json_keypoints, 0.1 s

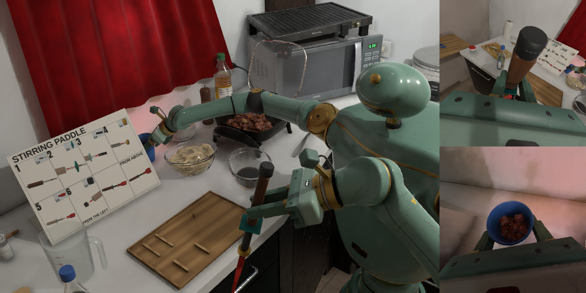R 499 -801 971, 58 -54 -61, -68 -74 0, 67. L 560 111 1300, 68 -64 -36, -68 -73 0, 26. Base. Camera 883 643 1801, -38 -77 -51, -87 48 -8
{"right": {"points": [429.1, -736.2, 1044.2, 528.2, -768.7, 970.7, 469.4, -832.4, 970.7]}, "left": {"points": [478.8, 187.5, 1343.4, 544.6, 94.1, 1299.9, 576.2, 127.8, 1299.8]}, "base": [0.0, 0.0, 0.000]}

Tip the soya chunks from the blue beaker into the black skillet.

{"right": {"points": [427.4, -735.4, 1062.6, 522.4, -773.1, 989.0, 469.3, -828.7, 989.0]}, "left": {"points": [478.7, 187.3, 1343.6, 553.4, 103.4, 1300.3, 567.2, 118.2, 1300.2]}, "base": [-0.1, 0.0, 0.000]}
